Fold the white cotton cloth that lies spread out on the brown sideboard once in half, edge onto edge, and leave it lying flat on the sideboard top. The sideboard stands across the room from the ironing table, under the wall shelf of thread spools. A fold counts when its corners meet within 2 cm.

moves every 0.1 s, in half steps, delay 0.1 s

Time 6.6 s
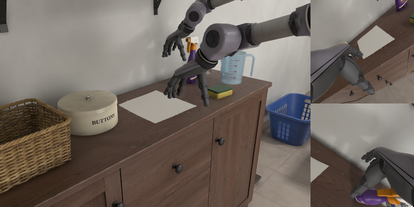C523 R521576569500600500430500571096t515488623i526605624m505606625r484606622l460602603e610489536 L527581451500600500570500429096t515512623i526395624m505394625r484394622l460398603e600502385

hold
B498502500
B493508500
B487516500
B480525499
B473533499
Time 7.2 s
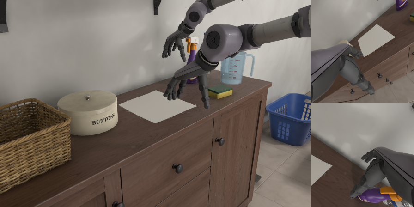C523 R520576562500600500430500571096t515488623i526605624m505606625r484606622l460602603e609489529 L526581444500600500570500429096t515512623i526395624m505394625r484394622l460398603e600503377

B468539499
B464544500
B460549499
B457552499
B456553499
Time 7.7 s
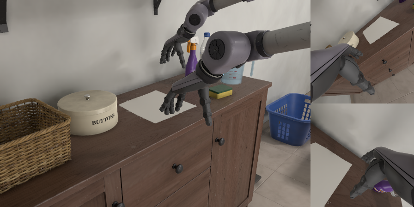C523 R517576531500600500430500572096t515488623i526605624m505606625r484606622l460602603e606489498 L522581413500600500570500428096t515512623i526395624m505394625r484394622l460398603e596503347

B456553499
B458551499
B459550499
B462546499
B466541499
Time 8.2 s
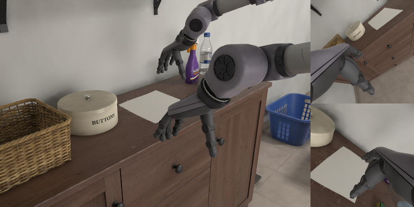C523 R514576494500600500431500572096t515488623i526605624m505606625r484606622l460602603e603489463 L518581376500600500570500428096t515512623i526395624m505394625r484394622l460398603e592502312

B471535500
B477527500
B483520500
B490512499
hold
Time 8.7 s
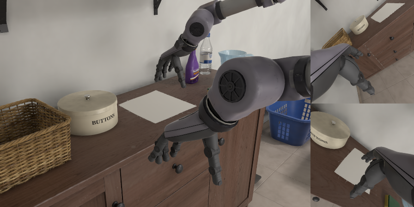C523 R512577479500600500431500572096t515488623i526605624m505606625r484606622l460602603e601489446 L517581361500600500569500428096t515512623i526395624m505394625r484394622l460398603e590502295

hold
hold
hold
hold
hold
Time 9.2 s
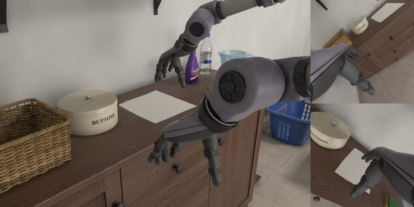C523 R512576480500600500431500572096t515488623i526605624m505606625r484606622l460602603e601489446 L517581362500600500569500428096t515512623i526395624m505394625r484394622l460398603e590502295

hold
Lm500503500
Lm500520498r501513501l501503502
Lm500547483r503539494l505524506
Li500501500m500555459r505560468l511555493
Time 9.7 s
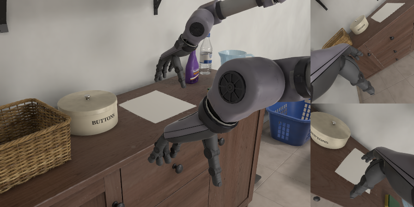C523 R512576480500600500431500572096t515488623i526605624m505606625r484606622l460602603e601489446 L517581362500600500569500428090t515512623i526395624m505418622r485411622l462406607e590502295

Lm500538454r503550451l512559464
Lm500515468r501524453l507536452
Li500499500l501509466
Lr500500491l500500489
Lm500500499r500500498l500499496
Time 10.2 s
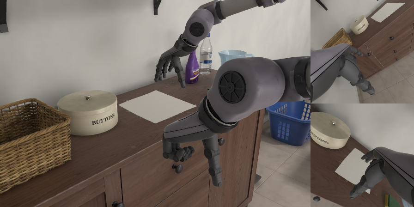C523 R512576480500600500431500572096t515488623i526605624m505606625r484606622l460602603e601489446 L517581362500600500569500428072t515512623i526395624m505457575r489460567l473463562e590502295

Rm500497500
Rm500480498r501487501l501497502
Rm500453483r503461494l505476506
Ri500499500m500445459r505440468l511445493
Rm500461454r503450451l512441464
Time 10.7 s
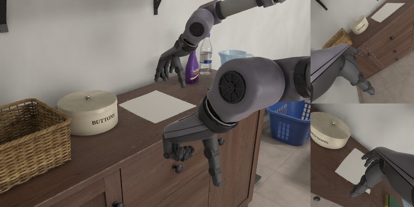C523 R512576480500600500431500572079t515488623i526605625m505558607r488564613l466573609e601489446 L517581362500600500569500428072t515512623i526395625m505456575r489460566l473462560e590502295

Rm500485468r501476453l507464452
Ri500501500l501491466
Rm500500496r500500491l500500489
Rr500500498l500501496
R500500502
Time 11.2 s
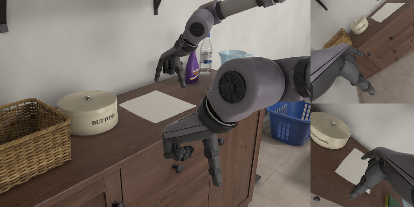C523 R512576480500600500431500572072t515488623i526605624m505544574r489540567l473537562e601489446 L517581362500600500569500428072t515512623i526395625m505456575r489460566l473462560e590502295

R499500506502502502500
R501500514505504503500
R500498520509504506500
R500496531512506510500
R499496537514508511500
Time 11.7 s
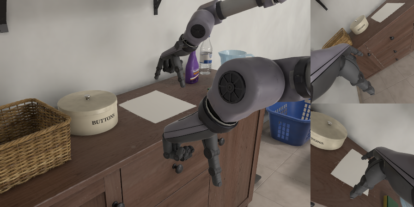C523 R512576484495600506433492574072t515488623i526605625m505544574r489540566l473538560e601490446 L517581362500600500569500428072t515512623i526395625m505456575r489460566l473462560e590502295

R498492543517508515500
R497488545520506518500
R499488545520504520500
R496482550521502522500
R495478548521498524500
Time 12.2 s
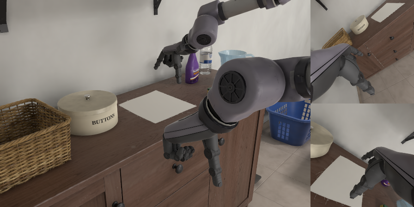C523 R510573497479595523440469574072t515488623i526605625m505544574r489540566l473538560e603491447 L517581362500600500569500428072t515512623i526395625m505456575r489460566l473462560e590502295

R494476544520494527500
R495478536515490526500
R494476530513486524500
R496478523511482522500
R499484516505478517500e510510500
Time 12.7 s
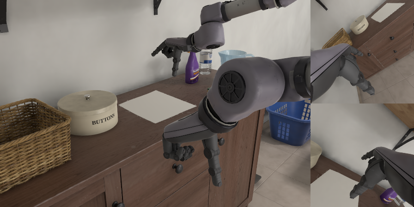C523 R508566507456584531442447562072t515488623i526605625m505544574r489540566l473538560e606494447 L517581362500600500569500428072t515512623i526395625m505456575r489460566l473462560e590502295

R504492511500476512500e506506501
R507494507495474507500e508508500
R517504503492476500500
R523510502489478494500
R529516502485482487500
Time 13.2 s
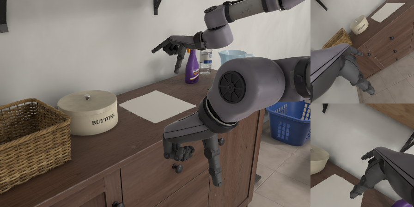C523 R511566508448584514430449550072t515488623i526605625m505544574r489540566l473538560e609496448 L517581362500600500569500428072t515512623i526395625m505456575r489460566l473462560e590502295

R538520507484488481500
R543522510485492476500
R548522515485498474500
R551520519486504472500
R555518522488508470500
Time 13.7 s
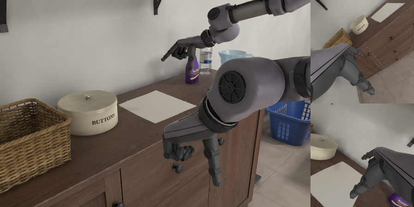C523 R523572510466594500420471552072t515488623i526605625m505544574r489540566l473538560e611498448 L517581362500600500569500428072t515512623i526395625m505456575r489460566l473462560e590502295

R554514524492512471500
R554512528494514471500
R550508527497516474500
R544502528498518478500
R539500523500518482500
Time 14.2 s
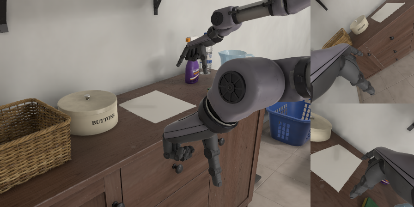C523 R538575517489599498423493564072t515488623i526605625m505544574r489540566l473538560e614499449 L517581362500600500569500428072t515512623i526395625m505456575r489460566l473462560e590502295

R533498522501514484500
R528498517502512487500
R521498514502510489500
R514500507503506493500
hold
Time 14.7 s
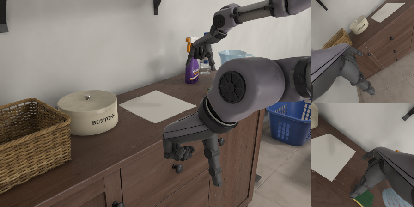C523 R545574521500600500430500572072t515488623i526605625m505544574r489540566l473538560e614500449 L517581362500600500569500428072t515512623i526395625m505456575r489460566l473462560e590502295

R502500502
hold
hold
hold
Rt500503501i500497501 L497498507t500497501i500503501
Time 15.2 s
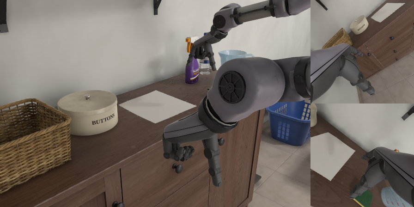C523 R545574522500600500430500572072t515488623i526605625m505544574r489540566l473538560e615500449 L517581362500600500569500428072t515512623i526395625m505456575r489460566l473462560e590502295

Rt500507501i499493501 L495496515t500493501i499507501
Rt500509501i499490501 L492494530t500491501i499510501
Rt500510500i499490500 L488492541t500490500i499510500
Rt500510500i499491500 L483488558t500490500i499509500
Rt500511500i499490500 L478486574t500489500i499510500
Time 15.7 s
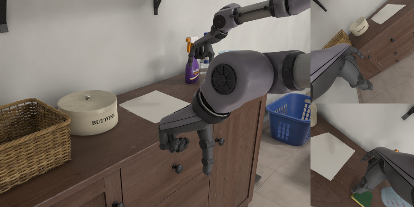C523 R545574522500600500430500572052t515501624i525591626m505544574r489540566l473538560e615500449 L514579370500600500570500428052t515499624i525409626m505456575r489460566l473462560e590508303

Rt500511500i499490500 L475486589t500489500i499510500
Rt500511500i499489500 L470484598t500489500i499511500
Rt500505500i500497500 L469484602t500494500i500506500
Rt501517498i499485498m500500498r500501498l500500498 L469486604t500490499i499509499m500500499r500500499l500500499
Rt500499500i500498500m500499500r500501500l500499500 L471490602t500502500i500501500r500500499l500501500
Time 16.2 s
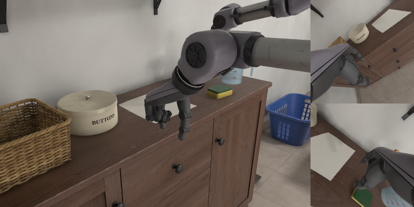C523 R545574522500600501430499572030t515516624i523577626m505544574r489540566l473538559e615500449 L506575396500600500569500428030t515485624i523423626m505456574r489460566l473462559e586517329

Rt499500500i500499500m500500501l500500501 L471490602t500501500i500503500r500499500l500500501
Rt499496501m500500501r500500501l500500501 L469490602t500499500r500500501l500500501
L469492604t500488499i499512498m500500499r500500499l500499499
L469494604t500499500i500501500m500500501r500501500l500500499
L469496602t500500501i500499500m500500501
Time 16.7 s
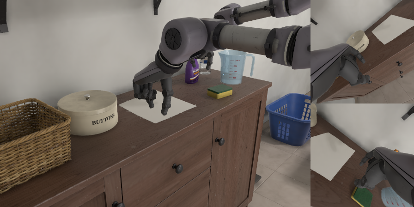C523 R545574522500600501430499572029t515516625i523576626m505544574r489541566l473537560e615500449 L498574423500600500569500428020t515479624i522431625m505456573r489460565l473462559e578518357

L469496604t500503501i501494501r500500501
L471498600
L471500600
L471502593
L475502580
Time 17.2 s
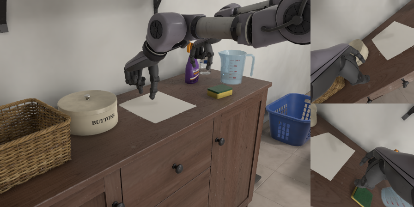C523 R545574522500600501430499572028t515516625i523576626m505544574r489541566l473537560e615500449 L490574452500600500569499428026t515482625i523425626m505456574r489460566l473463559e566510380

L479502569
L485502556
L488502541
L493502528
L495502515
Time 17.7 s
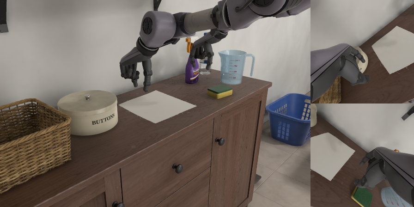C523 R545574522500600500430499572028t515516625i523576626m505544574r489541566l473537560e615500449 L486574463500600500569500428026t515482625i523425626m505456574r489460566l473463559e557501392

L497502507
hold
L500500500
hold
hold
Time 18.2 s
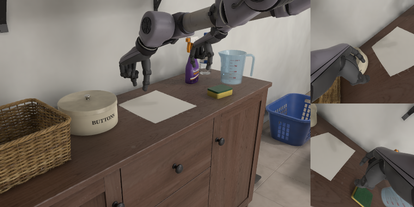C523 R545574522500600500430500572028t515516625i523576626m505544574r489541566l473537560e615500449 L486574464500600500570500428026t515482625i523425626m505456574r489460566l473463559e556500393

R500498500
hold
Re501510496 Le504512497
hold
Re503520493 Le506520497
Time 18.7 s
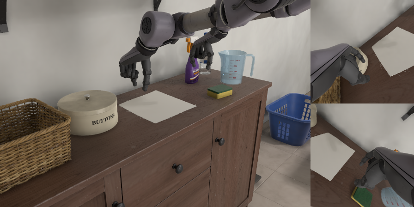C523 R545574522500600500430500572028t515516625i523576626m505544574r489541566l473537560e615501448 L486574464500600500570500428026t515482625i523425626m505456574r489460566l473463559e556501392

Re503522493 Le507524496
Re503528493 L500498500e507528496
Re501526494 Le507528496
Re501528494 Le508530498
Re500532492 Le508532498
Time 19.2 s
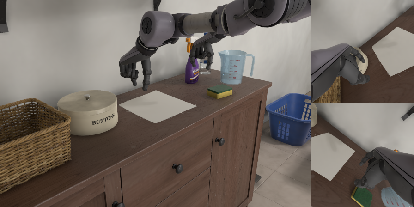C523 R545574522500600500430499572028t515516625i523576626m505544574r489541566l473537560e616508447 L486574464500600500570500428026t515482625i523425626m505456574r489460566l473463559e558508391

Re500534492 Le506534499
Re499534494 Le506534501
R498498500e499536494 Le506536501
Re499540494 Le506540501
Re497540494 Le504540501
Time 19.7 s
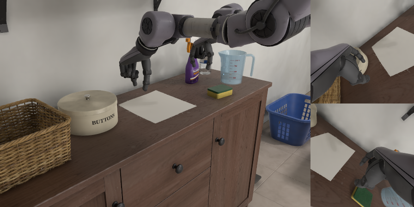C523 R545574522500600501430499572028t515516625i523576626m505544574r489541566l473537560e616518445 L486574464500600500570500428026t515482625i523425626m505456574r489460566l473463559e560518391

Re497540496 Le505540503
Re495540497 Le503540504
Re495540497 Le503540506
Re494538499 Le501538506
Re494538499 Le501538506
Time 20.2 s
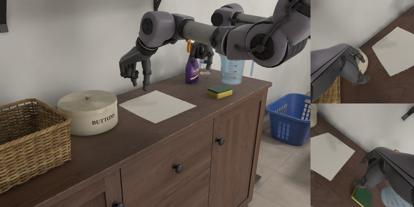C523 R545574522500600500430500572028t515516625i523576626m505544574r489541566l473537560e615529444 L486574464500600500570500428026t515482625i523425626m505456574r489460566l473463559e561529392

R500498500e492536500 Le502538508
Re492536502 Le500536508
Re492536502 Le500536508
Re490536502 Le498536509
Re491534504 Le498534509
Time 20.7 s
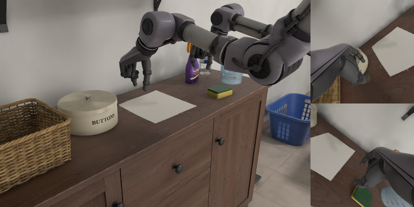C523 R545574521500600500430499572028t515516625i523576626m505544574r489541566l473537560e613539443 L486574464500600500570500428026t515482625i523425626m505456574r489460566l473463559e561539394

Re491532504 Le496532509
Re491532504 Le496532509
Re491532504 Le496532511
Re489532506 Le496532511
Re489532506 Le494532511
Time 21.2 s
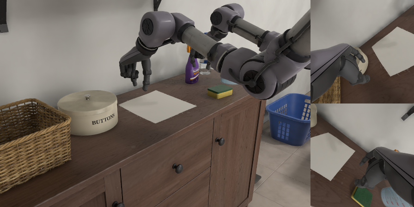C523 R545574522500600500430499572028t515516625i523576626m505544574r489541566l473537560e611547444 L486574464500600500570500428026t515482625i523425626m505456574r489460566l473463559e561547396

Re489530506 Le494530511
Re489528506 Le494530511
Re487528507 Le494528511
Re487528509 Le492528512
Re487528509 Le492528512
